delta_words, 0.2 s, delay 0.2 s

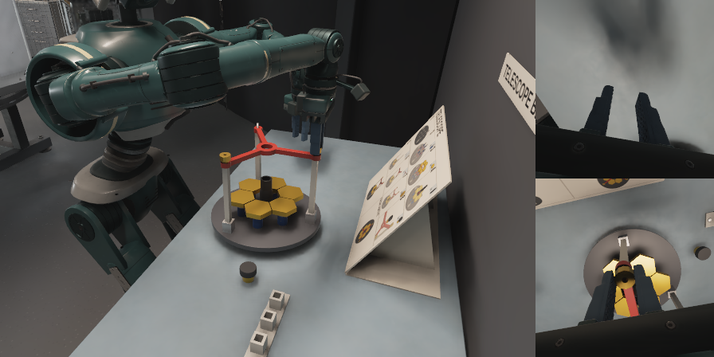R 110 347 747, 1 100 -2, -31 -2 -95, 23. L 107 471 1098, 0 100 0, 65 0 -76, 28. Base. Camera 1382, 1 50 87, 100 -1 0

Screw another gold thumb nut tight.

R right 0 tipaway 1 cw 52 tipright 1 close 22 L right 0 B500500500
